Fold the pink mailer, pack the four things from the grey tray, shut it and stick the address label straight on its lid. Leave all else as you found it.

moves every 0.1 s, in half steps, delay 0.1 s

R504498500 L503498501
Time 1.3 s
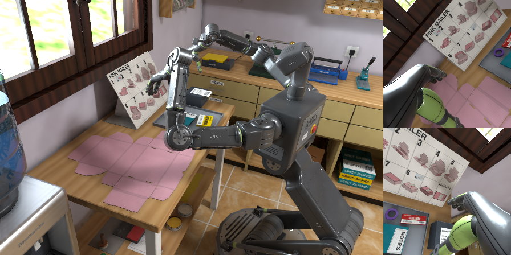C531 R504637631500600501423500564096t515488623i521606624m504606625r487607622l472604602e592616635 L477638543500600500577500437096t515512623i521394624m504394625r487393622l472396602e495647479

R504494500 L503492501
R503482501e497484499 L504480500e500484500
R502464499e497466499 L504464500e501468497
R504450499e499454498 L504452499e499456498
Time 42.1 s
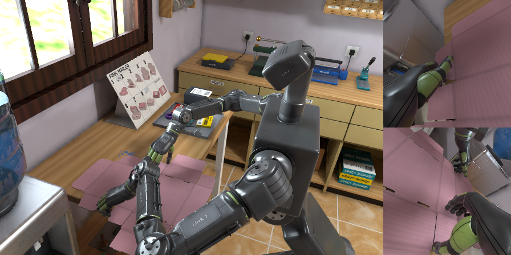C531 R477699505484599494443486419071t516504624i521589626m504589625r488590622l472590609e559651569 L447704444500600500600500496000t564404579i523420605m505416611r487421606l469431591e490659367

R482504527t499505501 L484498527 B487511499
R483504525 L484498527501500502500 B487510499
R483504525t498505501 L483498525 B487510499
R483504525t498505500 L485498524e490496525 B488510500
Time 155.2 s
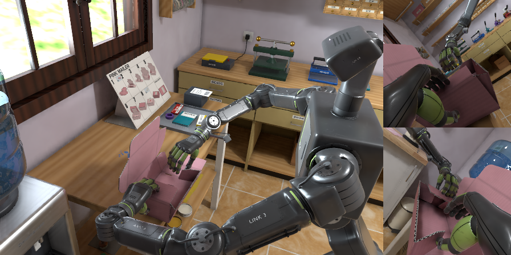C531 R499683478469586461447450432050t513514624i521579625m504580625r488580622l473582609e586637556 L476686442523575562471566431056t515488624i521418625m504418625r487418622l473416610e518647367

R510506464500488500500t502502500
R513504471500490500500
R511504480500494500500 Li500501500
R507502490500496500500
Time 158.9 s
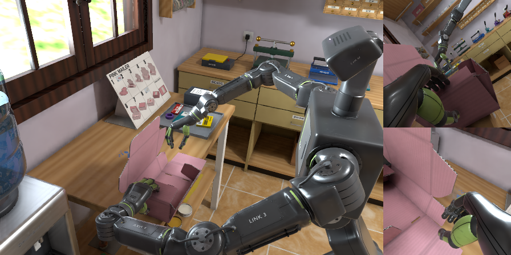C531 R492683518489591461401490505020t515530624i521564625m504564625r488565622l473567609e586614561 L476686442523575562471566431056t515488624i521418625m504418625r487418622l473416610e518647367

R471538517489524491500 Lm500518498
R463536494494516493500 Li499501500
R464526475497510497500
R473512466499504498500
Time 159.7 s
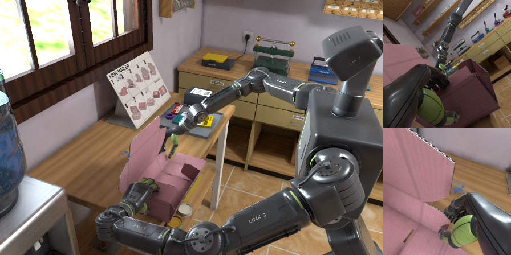C531 R481693515488589455403499524020t515530624i521564625m504564625r488565622l473567609e576619555 L476686442523575562471566431056t515488624i520418625m504418625r487418622l473416610e518647367

R500500500
hold
hold
hold
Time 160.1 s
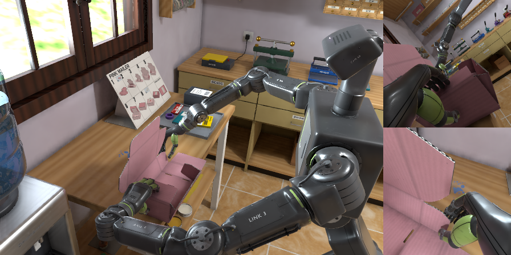C531 R481693515488589455403499524020t515530624i521564625m504564625r488565622l473567609e575619555 L475686442523575562471566431056t515488624i521418625m504418625r487418622l473416610e518647368

hold
R502498499
hold
Li499501500
Lm500517498
hold
R502500499
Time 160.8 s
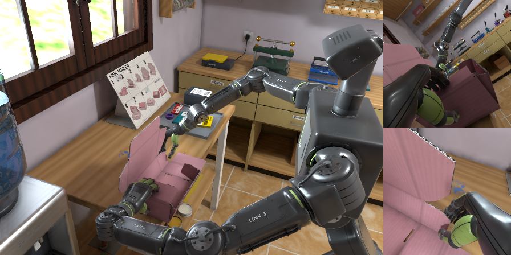C531 R481693515488589455403499524020t515530624i521564625m504564625r488565622l473567609e575619555 L475686442523575562471566431056t515488624i521418625m504418625r487418622l473416610e518647368

R507500502
R511498503
R522492496502498501500
R531486485507496504500
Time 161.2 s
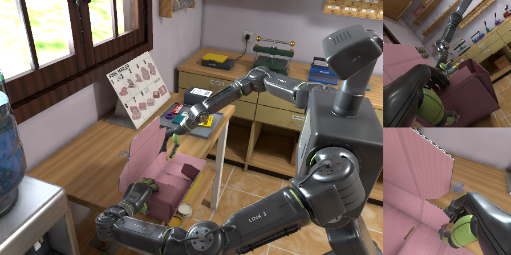C531 R483693515488589455403499524020t515530624i521565626m504564625r488565622l473567609e576619556 L476686442523575562471566431056t515488624i521418625m504418625r487418622l473416610e518647368

R533484476507496504500 Li501500500
R529484471507496504500
R523484464509496504500i499498499
R516486462511496503500i499497499
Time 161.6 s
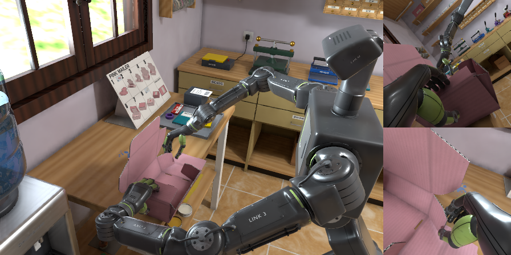C531 R490690511486591461402494521020t515530624i521566626m504564625r488565622l473567609e582619559 L476686442523575562471566431056t515488624i521418625m504418625r487418622l473416610e518647368

R509488460513496500500
R504488457513498502500
R499492454514500504500
R495498456514500506500i501499500e472512483
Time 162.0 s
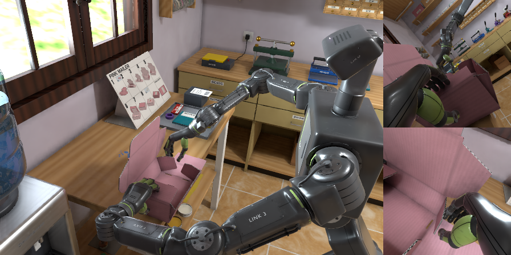C531 R491687502485594469402491519020t515530624i520564625m504564625r488565622l473567609e581621558 L476686442523575562471566431056t515488624i521418625m504418625r487418622l473416610e518647368

R490502457515504514500 Li499501500
R484506461515508523500
R481508464515508529500
R477512469515508529500
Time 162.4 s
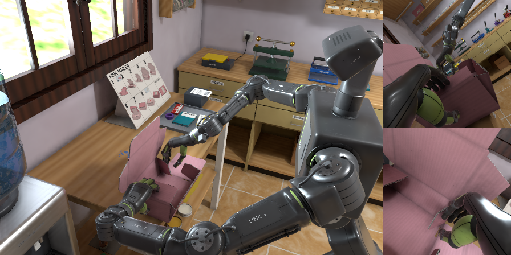C531 R488688494472594481405476521019t515530624i521563625m504564625r488565622l473567609e575627554 L476686442523575562471566431056t515488624i521418625m504418625r487418622l473416610e518647367

R474514474517510528500e477548465
R473512479517510528500i500501500
R477510486513508523500
R483510492509506516500i500502500
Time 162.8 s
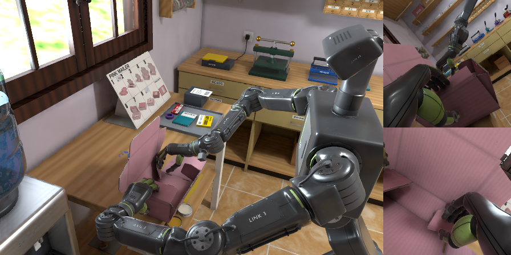C531 R482691489452588494414455523019t515530624i521563625m504564625r488565622l473567609e571637547 L476686442523575562471566431056t515488624i521418625m504418625r487418622l473416610e518647368

R489506499505504509500 Lm500517497
R496502501 Li501501500
hold
Rm500502500
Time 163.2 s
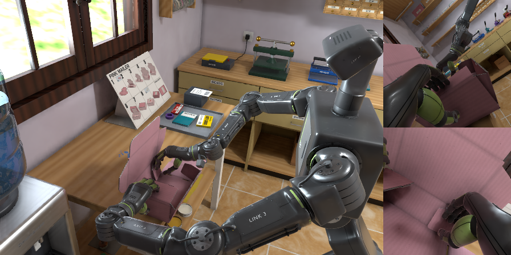C531 R480692489447585498417449524019t515530624i521565625m504564625r488565622l473567609e570642543 L476686442523575562471566431056t515488624i521418626m504418625r487418622l473416610e518647368

Li500500501m500517498
Rm500502501
hold
R499500502m500502501 Li500501500
hold
Li500501499
hold
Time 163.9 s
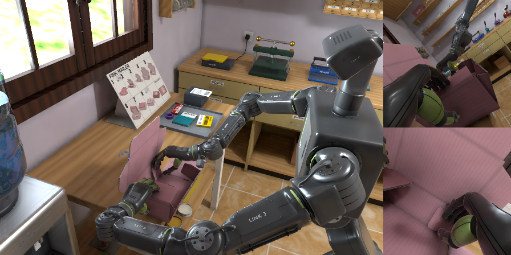C531 R480692489447585498417449524020t515530624i521565625m504564625r488565622l473567609e570642543 L476686441523575562471566431056t515488624i521418626m504418625r487418622l473416610e518647368

hold
R508494506496498495500
R515486510492496488500
R522476510490494480500 Lm501518498
R528468509488494474500e506448529
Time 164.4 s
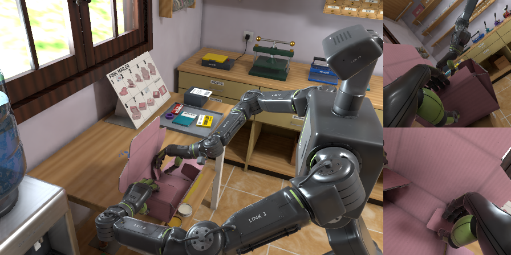C531 R481691490451587495415453524020t515530624i521565625m504565625r488565622l473567609e571640546 L476686442523575562471566431056t515488624i521418625m504418625r487418622l473416610e518647368

R526458505494504473500
R525454501500512473500i500500501m500499500
R521458494503512476500
R515468494503510482500
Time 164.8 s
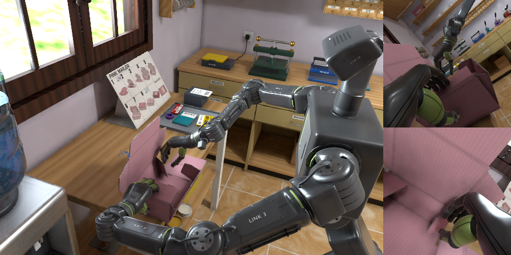C531 R487683491468594491408471528020t515530624i521565625m504565626r488565622l473567609e570629549 L475686442523575562471566431056t515488624i521418625m504418625r487418622l473416610e518647367

R508482498502506491500 Lm500518498
hold
hold
R500498500
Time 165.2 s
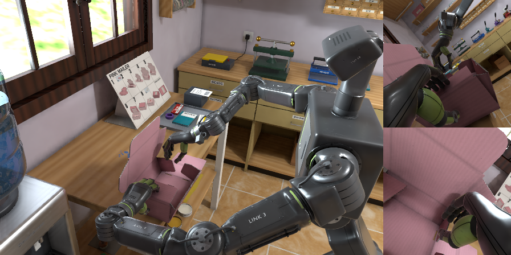C531 R490679490475597494408478532020t515530624i521564626m504565626r488565622l473567609e568626549 L475686442523575562471566431056t515488624i521418625m504418625r487418622l473416610e518647367

hold
hold
R508496506501502496500t500488500i500511499m500511499r500510500l500511500e499486502
R514492513499504490500t500476500i500522500m500521500r500524500l499522500
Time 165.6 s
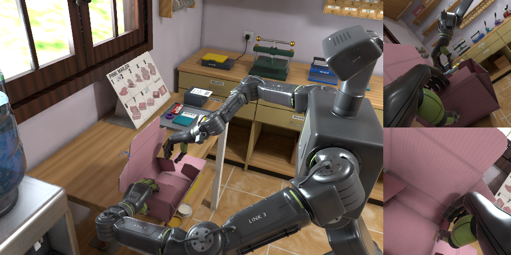C531 R490679490476597494408479532021t515529624i521565626m504565626r488565622l473567609e568626548 L476686442523575562471566431056t515488624i521418625m504418625r487418622l473416610e518647367

R520490519500508485500t500467500i500533500m500528501r500527501l497529496
R523492521499510482500t501472499i500529499m500529500r500528500l500523494
R517496516498512480500t501482498m500520499r500518499l501514494
R509498510500512479500r500511498
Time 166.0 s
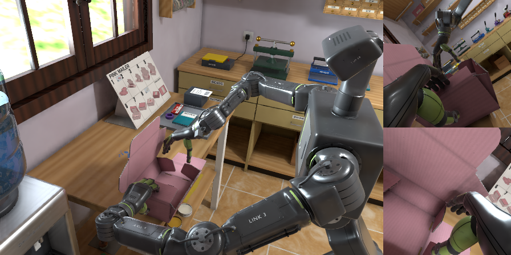C531 R495677494486599495408489538092t515494624i521602625m504599626r488599623l471600605e568622550 L476686442523575562471566431056t515488624i521418625m504418625r487418622l473416610e518647367

R504502505500506485500r500504499
R501506502500502492500
hold
hold
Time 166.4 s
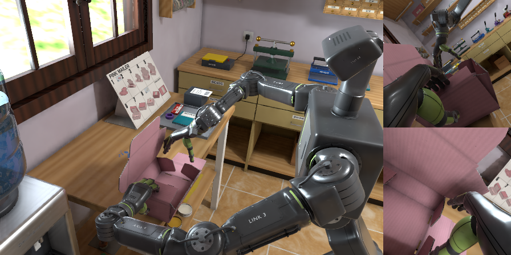C531 R496678495496600495409498542096t515489623i521605625m504605625r487606621l472602604e567621549 L475686442523575562471566431056t515488624i521418625m504418625r487418622l473416610e518647367

hold
hold
Li500501501m500519497
hold
hold
hold
hold
Li500501499
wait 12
Lm501518497
hold
hold
Lm501518498
hold
hold
Li499500501
Lm500518498
hold
hold
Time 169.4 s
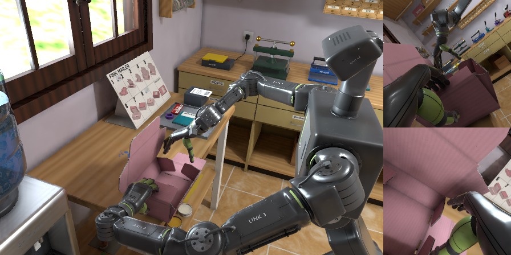C531 R496678495496600495409498542096t515489623i521605625m504605625r487606621l472602604e567621548 L475686442523575562471566431056t515488624i520418626m504418625r487418622l473416610e518647367

hold
Li501501499
hold
hold
hold
Lm500518497
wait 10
Li500500501
hold
hold
R500502500
R499504498
R499508496502498499500
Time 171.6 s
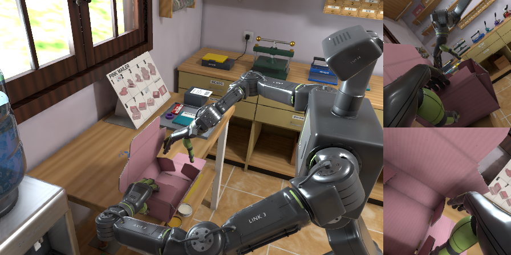C531 R496678495496600495409498542096t515489623i521605625m504605625r487606621l472602604e567621548 L476686442523575562471566431056t515488624i521418626m504418625r487418622l473416610e518647367

R499510496502496499500 Li500500499m500518498
R501510498
R501508498502498499500
R500508500
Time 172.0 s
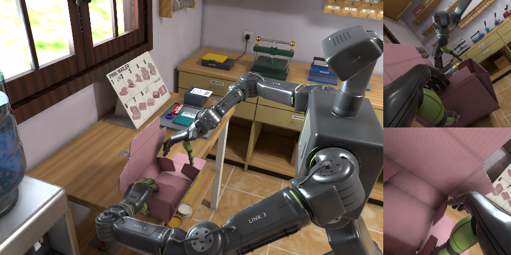C531 R495681494496600496408498540096t515489623i521605625m504605625r487606621l472602604e566622548 L476686442523575562471566431056t515488624i521418625m504418625r487418622l473416610e518647367

R501510502
R501508502
R501508502t500501501
hold
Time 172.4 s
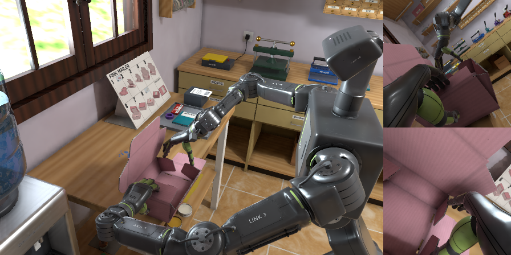C531 R495682494496600497408498540096t515487622i521605625m504605625r487606621l472602604e566623548 L476686441523575562471566431056t515488624i521418625m504418625r487418622l473416610e518647367

R502506499500500500500t500503501
hold
hold
R502508501t501503501 L504518499493498498500m501518497
R502510501t501504501 L504510499497498497500
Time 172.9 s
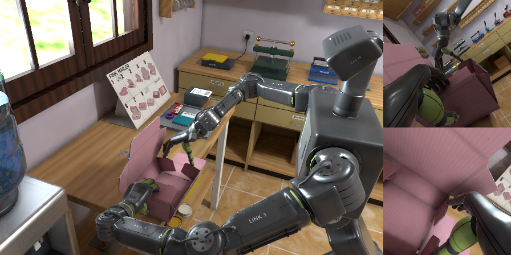C531 R495682494497600496408499540096t514487623i521605625m504605625r487606621l472602604e566623547 L476686442523575562471566431056t515488624i521418625m504418625r487418622l473416610e518647367

L503502497501498498500
R502510501 L505496494503498497500
R504512499t501504501 L504490491505498496500
Rt501503500 L502488491505500496500m500509498
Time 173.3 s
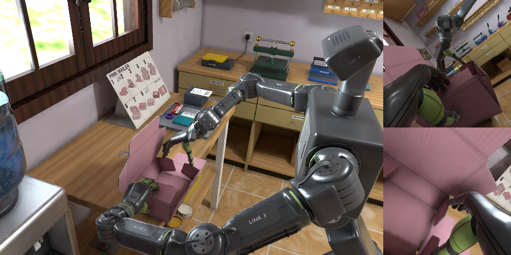C531 R495682495497600496408499540096t515489623i521605624m504605625r487606621l472602604e566623548 L476685442524572565473569433052t515488624i521418625m504425625r487418622l473416610e519648366

R508510498t501502500 Lm500504499
Rt501501500 L502496499m501500500
Rt501502501 Lm500498500
Lm500495501
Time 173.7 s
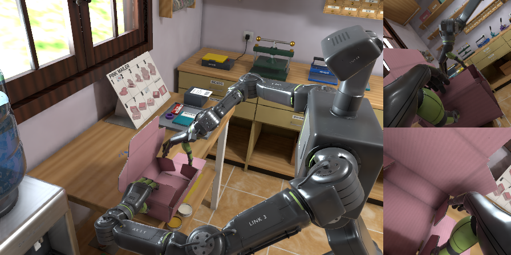C531 R495682494496600496408498540096t515492623i521605624m504605625r487606621l472602604e566623548 L476683441525570567474571435049t515488624i521418625m504431623r487418622l473416610e519648366

Rt501505502i500496501m500496500r500496500l500497502 Lm500493501
R506512500t500505501i500490501m500494500r500493500l500498501 Lm500491502
R506516500t500514502i500494502m500497501l500498501 Lm500492501
R506516498500502500500t501527500i500490503m500494501l500498501 Lm500493501
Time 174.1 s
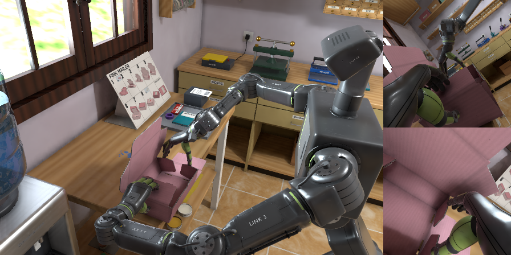C531 R495682494496600496408498540089t515497625i521601625m504601625r488602621l472600605e566623548 L476683441525570566474571434053t515488624i521418625m504424624r487418622l473416610e519648366

R506514498t502537496i499484503m500491500r500498500 Lm500495500
Rm500491500r500498500l500498501
Rt499483499i500498498m500493499r500490500l500494503 Lm499498500
Rt499467501i501506496m500502499r500496500l500497501 Lm499499501
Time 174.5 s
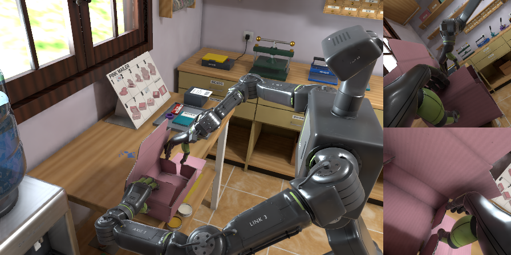C531 R495683494495600496409496540043t516533623i520590628m504591626r488598621l473598606e566624547 L476683441525570566474571434056t515488624i521418625m504417625r487418622l473416610e519648366

Rt499471501i501506496r500499500
Rt500481500i501505497m500505500
Rm500503500 Lm500501500
Rt500498500 Lm500501500
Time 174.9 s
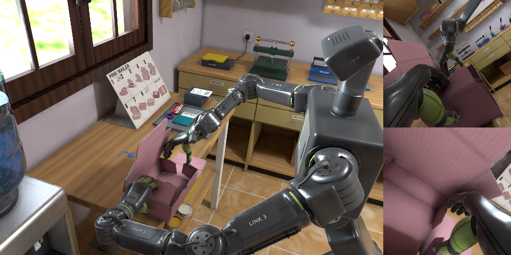C531 R495683494495600496409497540078t515502624i521596624m504593625r488594622l473595607e566624547 L476683441525570566474571434057t515488624i521418625m504416626r487418622l473416610e519648366

Ri500499501 Lm500502500
Ri500498502
Rm500500501 Lm501502500
Ri500497502 Lm501503499
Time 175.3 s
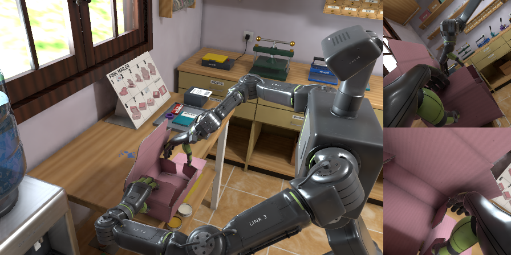C531 R495683494495600496409496540081t515500624i521596624m504594625r488594621l473595607e566624547 L476683441525570566474571434057t515488624i521418625m503417626r487418622l473416610e519648366

Rm500499500
hold
Ri500497501 Lm500502500
hold
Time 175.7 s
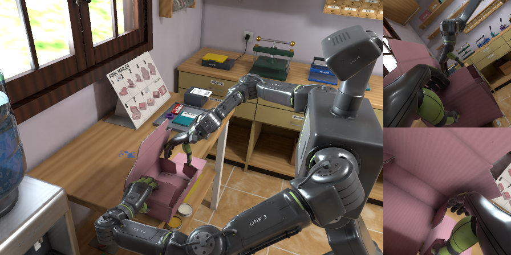C531 R495683494494600497409496540079t515500624i521595625m504593625r488594621l473595607e566624547 L476683441525570566474571434056t515488624i521418625m504418625r487418622l473416610e519648366

Ri500496501
R504508501498500492500
R504506501497498488500m500501500
R502504501496498485500
R504504501495498483500i500495501
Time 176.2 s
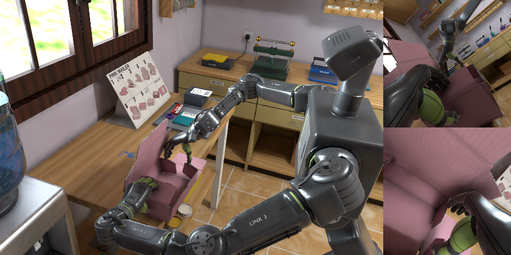C531 R495683494497600495408499540080t515500624i521596625m504593625r488594621l473595607e566623547 L476683441525570566474571434056t515488624i521418625m504418625r487418622l473416610e519648366

R506506500493498483500e493488496
R506506500494498485500i500494501
R507506502496500487500m500501499
Ri500493500
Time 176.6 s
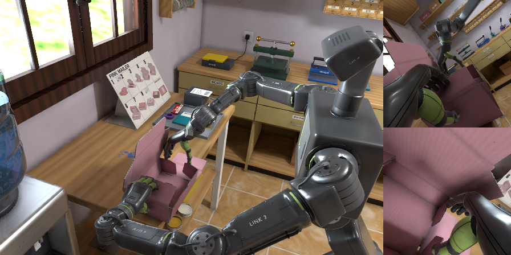C531 R495681494505600492408508539080t515500624i521596625m504593626r488594621l473595607e565621547 L476683441525570566474571434056t515488624i521418625m504418625r487418622l473416610e519648366

R506508500498500492500i500492500m500502499
Rm500502500
Ri499493501
Ri499493501
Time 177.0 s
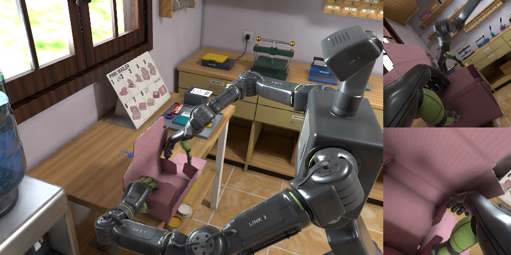C531 R495681494507599492408510539079t515500624i521594625m504594625r488594621l473595607e565621547 L476683441525570566474571434056t515488624i521418625m504418625r487418622l473416610e519648366

R510508499499494496500
R515510500499486498500 Lm500501500
R515510500500484500500
Ri500494501 Lm499501501
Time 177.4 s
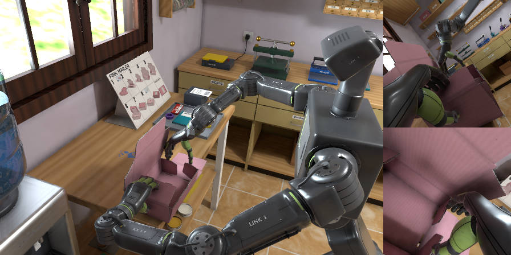C531 R497682495506600492406508533079t515500624i521593625m504594625r488594621l473595607e566621548 L476683441525570566474571434056t515488624i521418625m504419625r487418622l473416610e519648365

R508510500502498501500
R508516498505500511500
R508516498505498511500m501502500
R506514500503498503500i501497501
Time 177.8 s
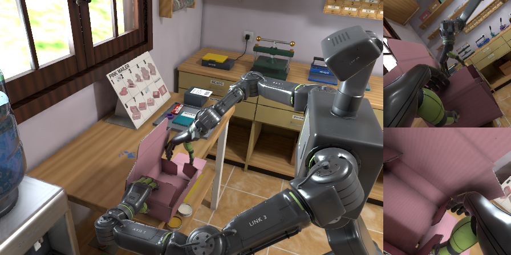C531 R497683495499600495405500532077t514500624i520590626m504594625r488594621l473595607e568622549 L476683441525570566474571434056t515488624i521418625m503418626r487418622l473416610e519648365

R506514500i501499500 Lm501500499
Ri501500500
Ri500501500
R506514498500500500500t502500500i500501500
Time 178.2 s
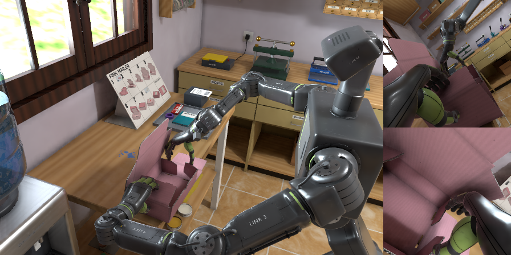C531 R497683495499600495405500531077t514500624i521590626m505595625r488594621l473595607e568622550 L476683441525570566474571434056t515488624i521418625m504418625r487418622l473416610e519648366

Ri500502500
Rt503500500i500502500m499500500
Ri500503500
Rt503500501
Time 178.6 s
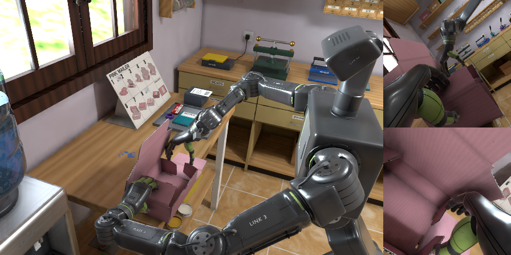C531 R497682494498600495405500531077t514500624i521591626m504594625r488594621l473595607e568622550 L476683441525570566474571434056t515488624i521418625m504418625r487418622l473416610e519648366

Ri500503499
Rt503499500i500503499m501500500
hold
Rt504499500i500502500m500499500
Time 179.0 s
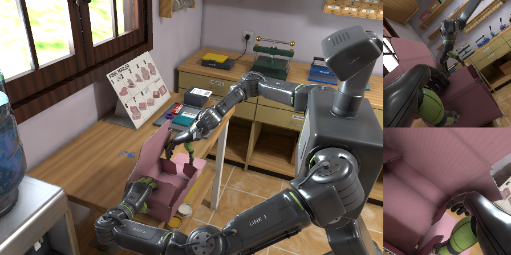C531 R497682494498600495405500531078t514501624i521593625m504594625r488594621l473595607e568622550 L476683441525570566474571434056t515488624i521418625m504418625r487418622l473416610e519648366

hold
Rt502505500i500495500m500495500r500495500l500494502
R504516501502502501500t500505500m500495500
R502518501503502503500t500505500i500494500m500495500r500495500l500496502
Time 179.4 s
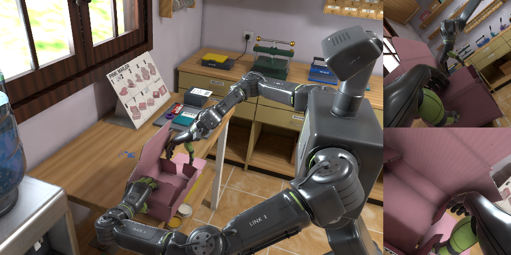C531 R497683495498600495405500531073t516503624i521592625m504591625r488591621l473592608e568622550 L476683441525570566474571434056t515488624i521418625m504418625r487418622l473416610e519648366

Rt500503500i500497500m500499500
R506516500500500500500t500504500i500495501m500499500
Rt500504500m500498500
Rt500502501 Lm499501500
